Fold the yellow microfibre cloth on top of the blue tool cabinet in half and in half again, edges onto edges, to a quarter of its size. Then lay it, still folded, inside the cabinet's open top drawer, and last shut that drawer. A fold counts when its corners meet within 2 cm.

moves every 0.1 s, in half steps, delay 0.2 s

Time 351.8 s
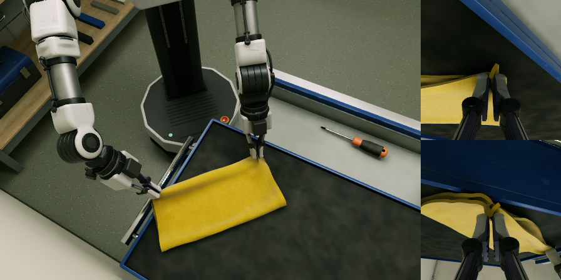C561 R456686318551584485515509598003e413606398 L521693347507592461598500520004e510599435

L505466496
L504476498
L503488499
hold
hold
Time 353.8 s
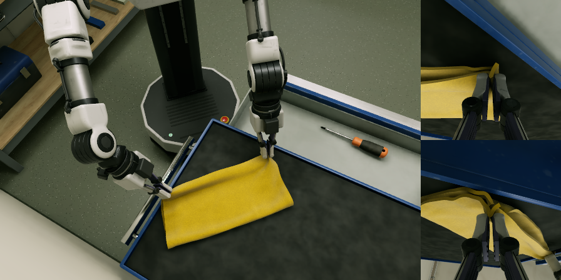C561 R463687319551585485515509598003e417608398 L528691347507592461598501520004e514598435

R511518504 L510492503
R509518505 L507492504
R507512504 L505494503
R504506505
hold
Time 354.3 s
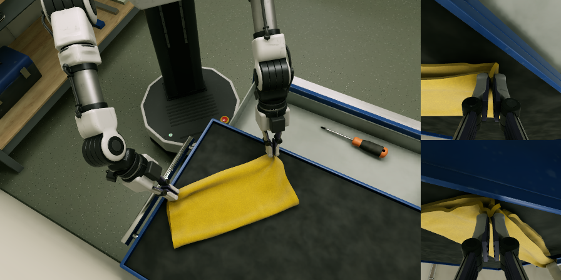C561 R466692319551584485515509598003e420612397 L531690347507592461598500520004e517598435

hold
hold
R500498504500500500513
R500498507500500500523
R501498510
R502496513500500500513
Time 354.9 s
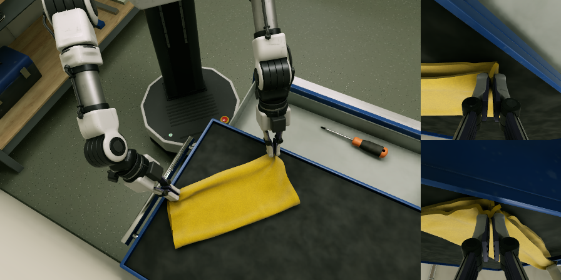C561 R467692319551584485515509598004e420613397 L531690347507592461598500520004e517598435

R502488513
R501478510
R500456507
R501442505
R500452504
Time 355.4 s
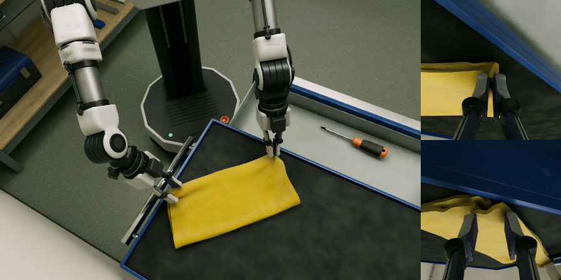C561 R467691321551584485515509598030e420609398 L531690347507592461598500520004e517598435

R500478504500500500503
L501498503
R501500503
hold
hold
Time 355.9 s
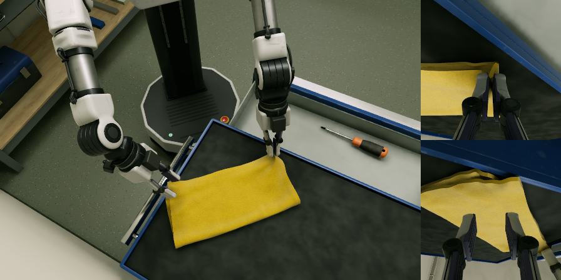C561 R467683321551584485515509598033e420605400 L531690347507592461598500520004e517598435

hold
R503498506503510502500 L502500504
R508498509508520502495 L507504504
R515498513511532504500 L511508504
R518498517513538505500 L513508505
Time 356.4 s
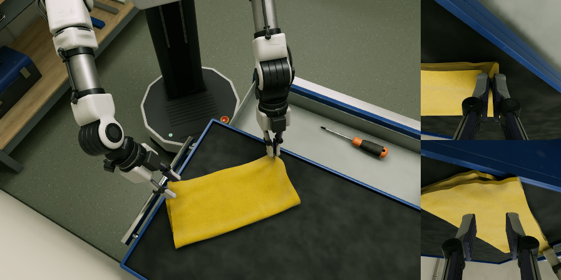C561 R467683321550585484519507598033e420604400 L531690347507592461598500520004e517598435

R518500517511542504500 L516504504
R516502516509544505500 L516502504
R514504515506544506500 L517500503
R513506517504544505500 L519498504
R515508518504546505500 L520496502
